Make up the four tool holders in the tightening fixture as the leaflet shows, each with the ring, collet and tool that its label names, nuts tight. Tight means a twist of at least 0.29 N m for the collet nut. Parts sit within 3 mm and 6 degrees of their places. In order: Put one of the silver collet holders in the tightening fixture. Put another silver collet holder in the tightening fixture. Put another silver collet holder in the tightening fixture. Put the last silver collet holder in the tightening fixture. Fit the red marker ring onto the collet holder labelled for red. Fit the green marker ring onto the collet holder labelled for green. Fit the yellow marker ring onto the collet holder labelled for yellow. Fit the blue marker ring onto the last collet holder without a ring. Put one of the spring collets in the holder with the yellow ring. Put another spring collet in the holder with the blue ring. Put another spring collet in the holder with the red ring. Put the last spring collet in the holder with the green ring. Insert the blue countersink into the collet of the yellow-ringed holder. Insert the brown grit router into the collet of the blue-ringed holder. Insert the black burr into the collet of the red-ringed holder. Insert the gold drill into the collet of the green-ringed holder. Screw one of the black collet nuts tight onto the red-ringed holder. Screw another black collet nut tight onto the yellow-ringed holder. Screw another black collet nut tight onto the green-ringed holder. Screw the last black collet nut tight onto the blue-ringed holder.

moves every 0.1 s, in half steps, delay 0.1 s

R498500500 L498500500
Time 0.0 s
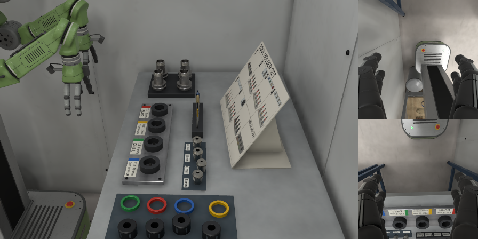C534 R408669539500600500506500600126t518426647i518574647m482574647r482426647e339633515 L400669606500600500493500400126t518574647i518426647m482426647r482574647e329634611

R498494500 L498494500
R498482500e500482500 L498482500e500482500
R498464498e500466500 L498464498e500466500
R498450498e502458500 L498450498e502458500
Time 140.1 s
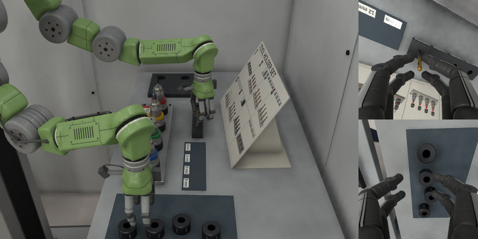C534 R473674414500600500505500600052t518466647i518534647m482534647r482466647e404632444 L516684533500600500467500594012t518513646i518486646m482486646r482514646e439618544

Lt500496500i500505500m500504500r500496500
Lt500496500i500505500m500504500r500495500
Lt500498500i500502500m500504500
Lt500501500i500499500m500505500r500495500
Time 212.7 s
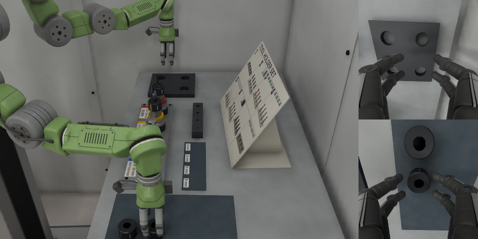C534 R479690420500600501498499600052t519466647i518534646m482534647r482466647e406629445 L483673634499600500504500600051t518534647i518466647m482466647r482534646e424610585

hold
R500508500
R500520500t500502500i500499500m500498500r500502500
R500526500t500507500i500493500m500493500r500508500
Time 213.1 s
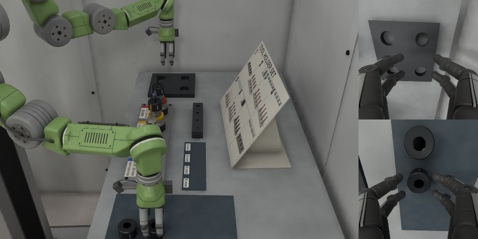C534 R479691420500600500498500600052t519466647i518534646m482534647r482466647e406629445 L483673634499600500504500600051t518534647i518466647m482466647r482534646e424610585

R500528500t500512500i500488500m500488500r500511500
R498520500t500505499i500493499m500492499r500508499
R498508500t500501500i500499500m500499500r500501500
Rt500506498i500493498m500493498r500508497
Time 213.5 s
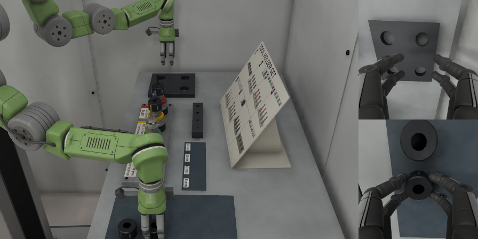C534 R479696420500600500498500600035t519475647i518526646m482526647r482475647e406631445 L483673634499600500504500600051t518534647i518466647m482466647r482534646e424610585

Rt500517495i500478493m500478493r500523492
Rt500522492i500470488m500470488r500530487
R498500498t499519493i500472489m500472489r500528489
Rt499517494i500474490m500475490r500525490
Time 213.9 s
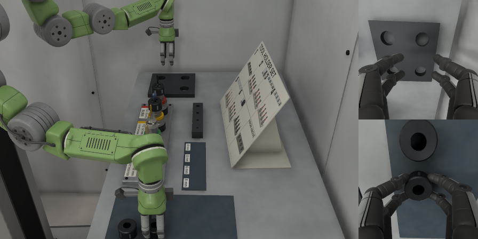C534 R479696420500600500498500600030t519478646i518524646m482523646r482477646e406631445 L483673634499600500504500600051t518534647i518466647m482466647r482534646e424610585

Rt499515494i500476491m500477491r500524491
R498498498t499514495i500478492m500479492r500522492
R500484502500498500500i500479493m500479493r500521493
R503464508500492500500t499513496m500480493
R514440526500478498500t499515495i500476492m500477492r500523492
R523424549500460500500t500516494i500475491m500476491r500525491
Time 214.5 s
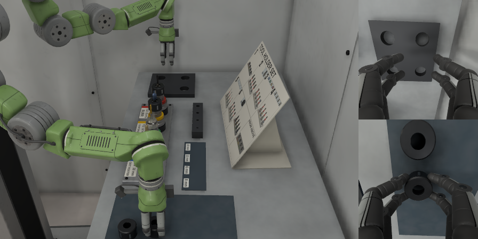C534 R480693421500600500496500600031t519477646i518524646m482523646r482477646e406630445 L483673634499600500504500600051t518534647i518466647m482466647r482534646e424610585

R532420572500440500500t500518493i500473489m500474489r500527489
R538422590500426500500
R536426602502416502500
R528430607502410502500i500474490m500475490
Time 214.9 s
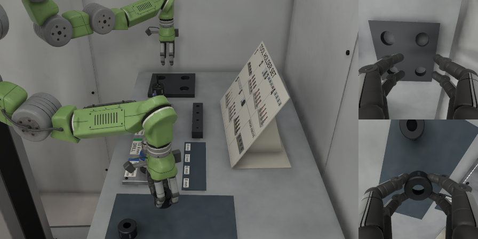C534 R486678435500600499458501591030t519478646i518524646m482523646r482477646e410625448 L483673634499600500504500600051t518534647i518466647m482466647r482534646e424610585

R519436610502406500500
R511440614502402500500
R501442615502400500500r500526490
R491442616500400500500
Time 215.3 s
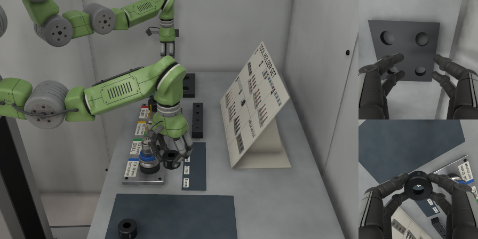C534 R491664458500600500410500544030t519478646i518524646m482523646r482477646e415620454 L483673634499600500504500600051t518534647i518466647m482466647r482534646e424610585

R479444616500400502500
R469444615502402502500
R458448610502402502500
R450452608502402500500
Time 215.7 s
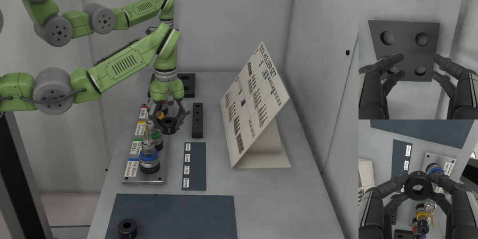C534 R487653483500600499404500474030t519478646i518524646m482523646r482477646e417614462 L483673634499600500504500600051t518534647i518466647m482466647r482534646e424610585

R443464600502410500500
R441478591502420502500
R454500567500440502500t499517494i500475490m500476491
R471518538500462502500
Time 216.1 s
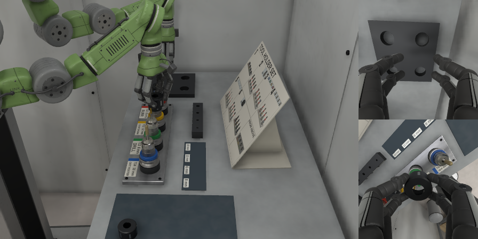C534 R476646504500600500440500420030t519478646i518524646m482523646r482477646e413611469 L483673634499600500504500600051t518534647i518466647m482466647r482534646e424610584

R484518514502482502500
R492508503
R498500498
hold
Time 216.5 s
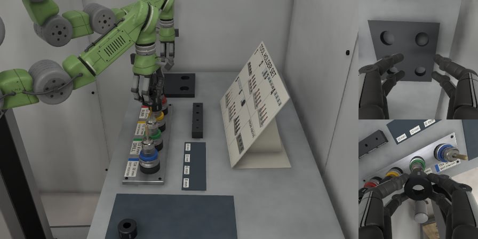C534 R473649510500600500455500411030t519477646i518524646m482523646r482477646e412614470 L483673634499600500504500600051t518534647i518466647m482466647r482534646e424610584

hold
hold
R496514501500494498500e498506498
R496534501500488498500
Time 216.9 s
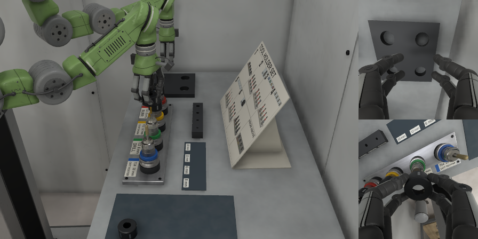C534 R473649510500600500455500411030t519477646i518524646m482523646r482477646e412614470 L483673634499600500504500600051t518534647i518466647m482466647r482534646e424610584

R496554499500482500500
R497564496500478500500
R497564496500478500500
R498558498500482500500
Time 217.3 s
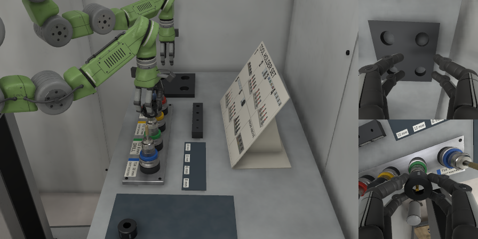C534 R473661510500600500468499405030t519477646i518524646m482523646r482477646e411621470 L483673634499600500504500600051t518534647i518466647m482466647r482534646e424610584

R496548499500488498500
R498536498502504498500
R497522496500548500500
R497506494500594500500
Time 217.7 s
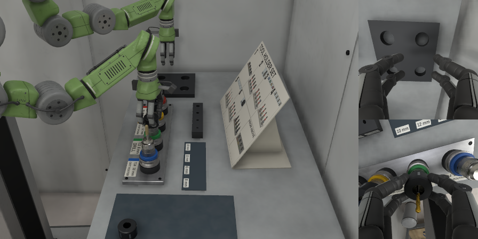C534 R473670510500600500469500405030t519478646i518524646m482523646r482477646e410629469 L483673634499600500504500600051t518534647i518466647m482466647r482534646e424610584

R497504494500618500500
R497504494500624500500
R497504494500624500500
R497504494500622502500
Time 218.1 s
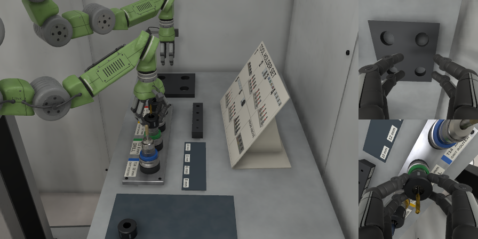C534 R473670510501600500409501459030t519477646i518524646m482523646r482477646e409625469 L483673634499600500504500600051t518534647i518466647m482466647r482534646e424610585

R497504492500624502500
R497504492500624502500
R497504492500624500500
R497504494500622500500
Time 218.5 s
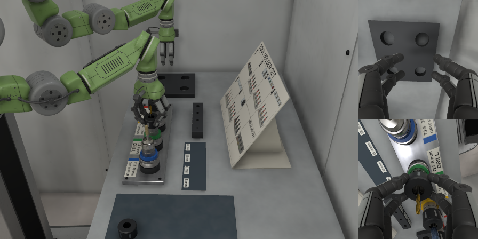C534 R473670510500600501410500545030t519478646i518524646m482523646r482477646e409620468 L483673634499600500504500600051t518534647i518466647m482466647r482534646e424610585

R495504495500622502500e500488500
R495504495500624502500
R495504493500624502500
R495504493500624502500
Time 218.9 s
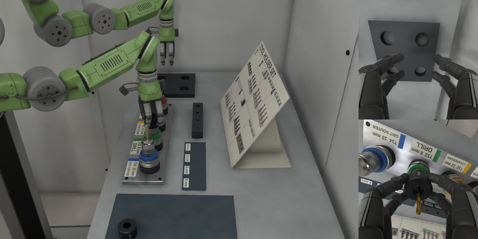C534 R473670510501600500478500598030t519478646i518524646m482523646r482477646e408617468 L483673634499600500504500600051t518534647i518466647m482466647r482534646e424610584

R495504495500622502500
R495504495498622500500
R493504495498624500500
R493504495500624500500
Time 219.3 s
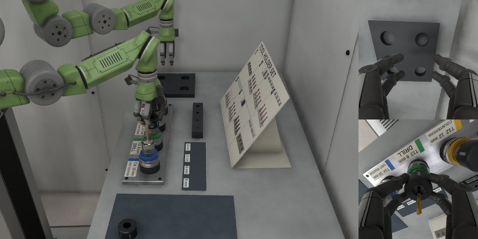C534 R473670510501600500561500579030t519478646i518524646m482523646r482477646e408612467 L483673634499600500504500600051t518534647i518466647m482466647r482534646e424610584

R495504495500624500500
R495504495500624502500i501475491m501476491r501525491
R496504497500624502500
R496504497500622500500
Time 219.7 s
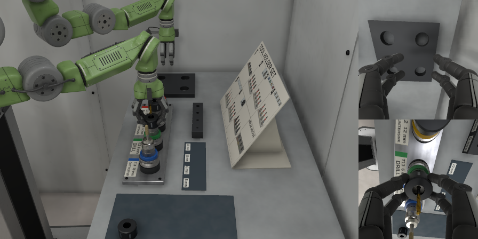C534 R473670510500600500600500502030t519478646i518524646m482523646r482477646e408609467 L483673634499600500504500600051t518534647i518466647m482466647r482534646e424610584

R493504495500622500500
R493504495500624500500
R495504495500624500500
R496506497500616500500t499513496i501481494m501482494r501519494
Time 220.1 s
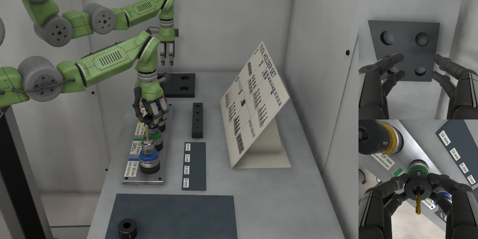C534 R473671510500600500565500424030t519477646i518524646m482523646r482477646e408609467 L483673634499600500504500600051t518534647i518466647m482466647r482534646e424610584

R495506495500582500500t500505499i500493499m500494499r500507499
R495506493498544502500t500499500i500501500m500501500r500499500
Rt500499500i500501500m500501500r500499500
Rt500499500i500502500m500502500r500499500
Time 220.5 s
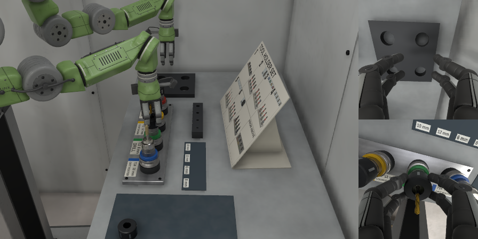C534 R473671510500600500520500402034t519475646i518525646m482524646r482475647e408609467 L483673634499600500504500600051t518534647i518466647m482466647r482534646e424610584

R497504494500502500500t500499500i500502500m500502500r500499500
Rt500496500i500505500m500505500r500495500
Rt499495499m500505500r500494499
Rt499495499
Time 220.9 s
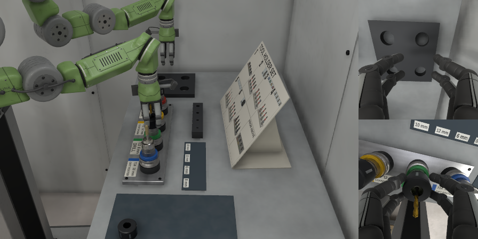C534 R473672510500600500519500402041t519471647i518528646m482528646r482471647e408609467 L483673634499600500504500600051t518534647i518466647m482466647r482534646e424610584

R496498499500488500500t499497500r500498500
R498498500500448500500t500500501m500501501
R498498500500406500500
R498498498500386500500m500501500
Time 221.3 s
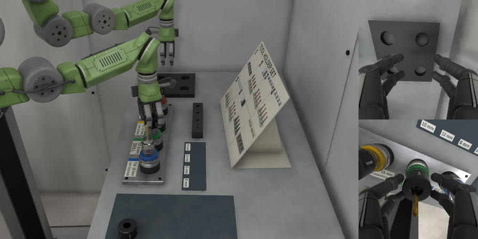C534 R472671510500600500543500410046t518468647i518531646m482531647r482468646e408610467 L483673634499600500504500600051t518534647i518466647m482466647r482534646e424610584

R497500496500382500500
R498498498500382500500
R498498498500382500500
R498500498500382500500
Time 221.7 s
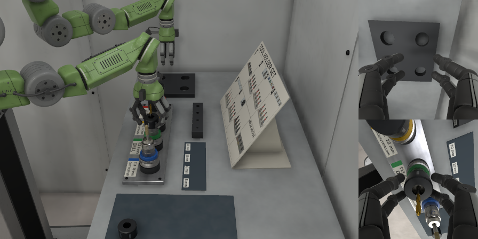C534 R472671510500600500596500474046t519469647i518531646m482531646r482468646e408613467 L483673634499600500504500600051t518534647i518466647m482466647r482534646e424610584

R498500498500382500500
R498498498500382500500
R498498498500382500500
R497500496500382500500
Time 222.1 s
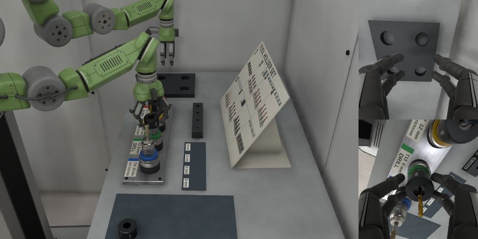C534 R472671510500600500583500556046t519469647i518531646m482531646r482468646e408617467 L483673634499600500504500600051t518534647i518466647m482466647r482534646e424610585

R497500496500384500500
R500498498500384500500
R500498498500382500500
R498498498500382500500
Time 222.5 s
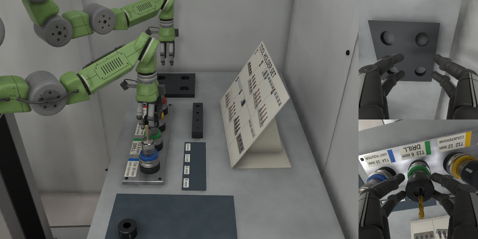C534 R473671510500600500501500600046t519469647i518531646m482531646r482468646e408621468 L483673634499600500504500600051t518534647i518466647m482466647r482534646e424610584

R498500498500382500500
R498500498500382500500
R498500498500382500500
R498498498498382500500
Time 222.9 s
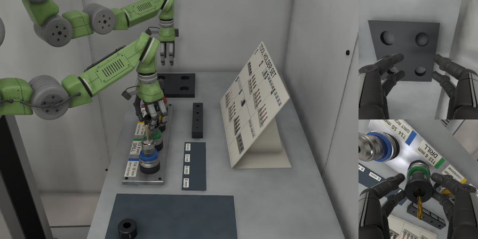C534 R472672510500600500424500565046t519469647i518531646m482531646r482468646e409625468 L483673634499600500504500600051t518534647i518466647m482466647r482534646e424610584

R498498498500382498500
R498500498500382500500
R498500498500384500500
R497498496500384500500
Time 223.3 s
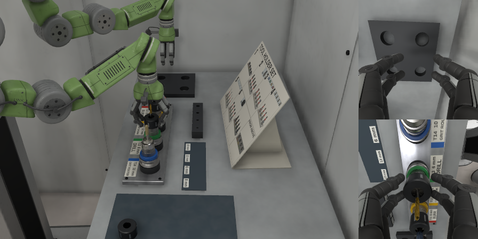C534 R473671510500600500400500496046t519469647i518531646m482531646r482468646e410627469 L483673634499600500504500600051t518534647i518466647m482466647r482534646e424610584

R497498496500382500500t500504499i500497500m500497500r500503500
R498498498500382500500t500506499i500496500m500495500r500505500
R498500498500394500500t500505500i500496500
R498500498500436500500t500499500i500496500m500496500r500499500
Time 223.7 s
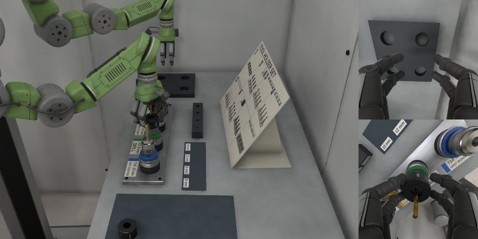C534 R472671510500600500437500422039t519473646i518528646m482528646r482471646e410631469 L483673634499600500504500600051t518534647i518466647m482466647r482534646e424610584

R498500498500476500500i500496500m500496500r500498500
R496498497i500496500m500496500
Ri500496500m500496500
R498498498i500496500m500496500
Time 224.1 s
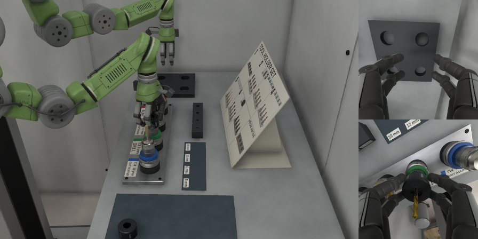C534 R472671510500600500454500411037t519471646i518524646m482524646r482470647e411632469 L483673634499600500504500600051t518534647i518466647m482466647r482534646e424610584

R500498498500512500500i500496500m500496500
R498498498500554500500i500499500m500499500r500501500
R498500498502598498500t500512497i500484494m500484494r500517495
R498500500502618498500t500521493i500472487m500471487r500530489
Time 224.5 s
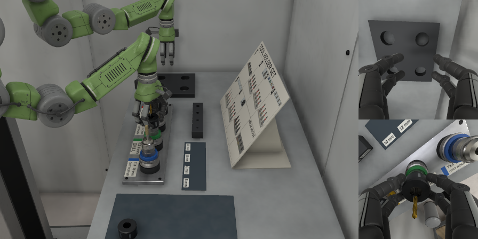C534 R472671510500600500432500426035t519471646i518521646m482523647r482470646e411631469 L483673634499600500504500600051t518534647i518466647m482466647r482534646e424610584

R498498498500622500500t500527489i500463480m500461479r500540482
R500498498500622500500m500461479
R500498498500622500500
R499498496500622500500t499523491
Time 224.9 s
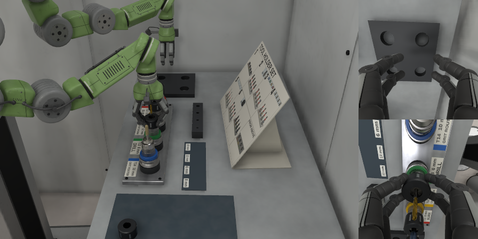C534 R472672510500600500400500506026t520476645i518518645m482521646r482473645e409627468 L483673634499600500504500600051t518534647i518466647m482466647r482534646e424610585

R499498496500622500500
R499498496500622498500
R499498494500622498500
R499498494500622500500m500463481
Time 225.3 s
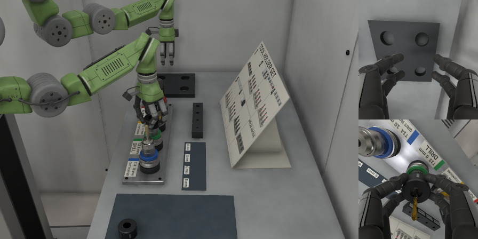C534 R472672510500600500442500582026t520476645i518518645m482521646r482473645e408622468 L483673634499600500504500600051t518534647i518466647m482466647r482534646e424610585

R499498494500622500500e502484500
R499498494498622500500
R499498494498622500500
R497498492498622500500
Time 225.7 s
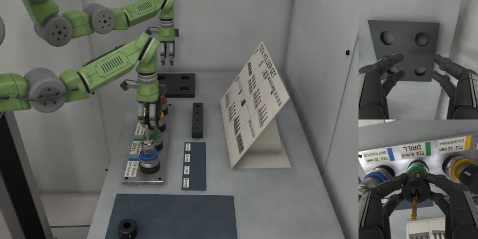C534 R473672510500600500527500596026t520477645i518518645m482521646r482473645e408618468 L483673634499600500504500600051t518534647i518466647m482466647r482534646e424610584

R495498493500622500500t498522491m501462480
R495498493500622500500
R495498493498622500500
R495498495498622502500
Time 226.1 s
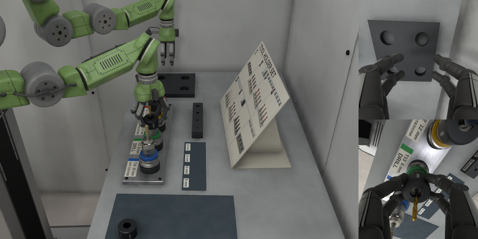C534 R473672510501600501592499539026t520477645i518518645m482521646r482473646e407613467 L483673634499600500504500600051t518534647i518466647m482466647r482534646e424610584

R493498495498622502500
R493498495500622500500
R494498497500612500500t499516495i501475489m501472488r501528490
R494498497500576502500t500505499i500492498m500491498r500509498
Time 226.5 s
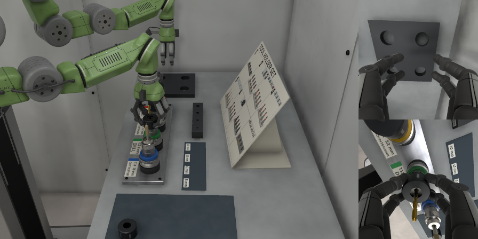C534 R473672510501600500589499454026t520476645i518518645m482521646r482473646e407609467 L483673634499600500504500600051t518534647i518466647m482466647r482534646e424610584

R496498497498538502500t500499500i500501500m500501500r500499500
Ri500501500m500501500e506554503
R496500499500492500500t500499500i500501500m500501500r500499500
R496500497500446500500t500498500i500501500m500501500r500498500
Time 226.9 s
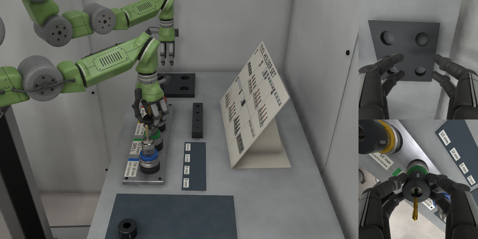C534 R473672510500600500574499432031t520474645i518521646m482524647r482471646e408609467 L483673634499600500504500600051t518534647i518466647m482466647r482534646e424610584

R496500497500402500500t500496500i500502500m500503500r500497500
R496500497500380500500t499497499i500501499m500503499
R496500499500378502500t499498499m500502499r500500499
R498498498498378500500t500501500i500496499r500502500
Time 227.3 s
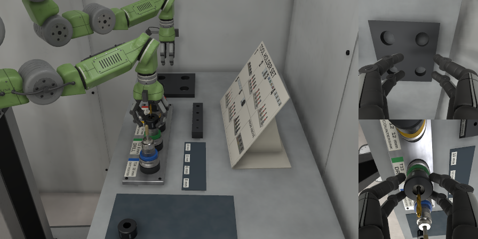C534 R472672510501600500600499495041t520471645i518528646m482526646r482468646e407612467 L483673634499600500504500600051t518534647i518466647m482466647r482534646e424610584

R498498498500378500500t500502500i500494498r500502500
R496500499500378500500i500494498
R497500496500378500500i500494498
R497498496500378500500i500494498
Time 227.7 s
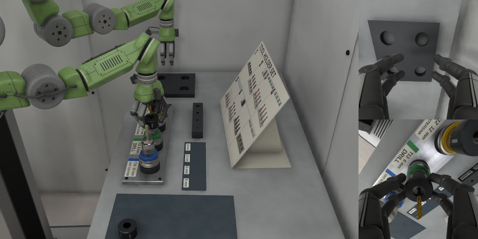C534 R472672510500600500566500575038t520472645i518526645m482527646r482470646e408615467 L483673634499600500504500600051t518534647i518466647m482466647r482534646e424610584

R497498496500378500500i500494499
R497498496500378500500i500494499
R497500496500378500500m500499500
R497500496500378500500
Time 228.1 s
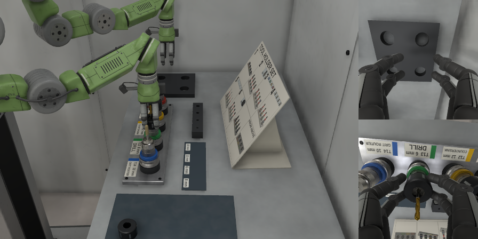C534 R472672510500600500483500599036t520472645i518524645m482527646r482470646e408619467 L483673634499600500504500600051t518534647i518466647m482466647r482534646e424610584

R498500498500378500500
R499498496500378498500i500496500
R499498496500378498500m500498500
R499498496500378498500i500497500
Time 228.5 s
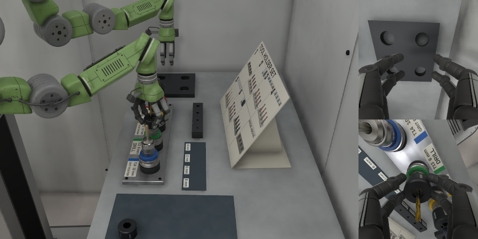C534 R472672510500600500413500549035t520472645i518523645m482527646r482470646e409623468 L483673634499600500504500600051t518534647i518466647m482466647r482534646e424610584

R498498498500378500500
R498498498500378500500
R498500500500378500500t499500502i500501501m500501501r500499501
R498500498500378500500t499502502i500502502
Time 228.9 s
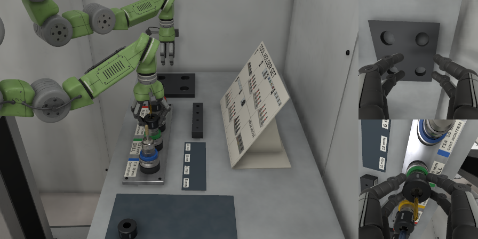C534 R472672509500600500407500463033t519472645i518521645m482526646r482470646e409626468 L483673634499600500504500600051t518534647i518466647m482466647r482534646e424610584

R498498498500390500500t499503501i500503501
R498498498500434498500t500502500m500501500
R498500498500476498500t500511497i500484495m500483495r500517496
R496500499t500521492i500469487m500468487r500532489
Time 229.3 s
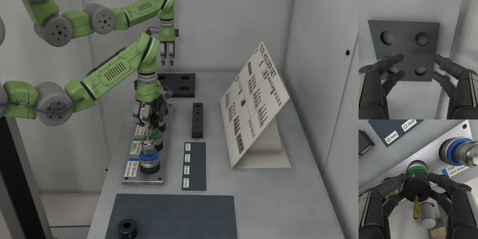C534 R473672510500600500448500415032t519474646i518522646m482524646r482472646e410629469 L483673634499600500504500600051t518534647i518466647m482466647r482534646e424610584

Rt500524490i500466484m500467485r500534486
Rt499520492i500472487m500474489r500528489
Rt499523491i500467484m500470486r500532486
R498498498500532500500t499526489i500464480m500466483r500536483
R496498499500580500500
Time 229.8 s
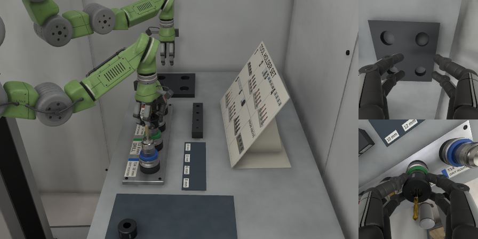C534 R473672510500600500448500415028t519476646i518520646m482521645r482474646e410629469 L483673634499600500504500600051t518534647i518466647m482466647r482534646e424610584

R496498499502612500500t499522491i500467484m500470486r500532487
R498498498502620500500t499524489i500465482m500468484r500534485
R497496496500622500500t499526489i500464481m500466483r500536484
R499498496500622500500
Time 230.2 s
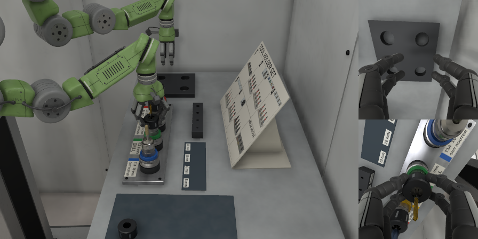C534 R472672510500600500402500480028t519477645i518520646m482521645r482474646e409625468 L483673634499600500504500600051t518534647i518466647m482466647r482534646e424610585

R500498498500622500500t499525489
R499498496500622500500
R499498496500622500500
R499498494500622500500
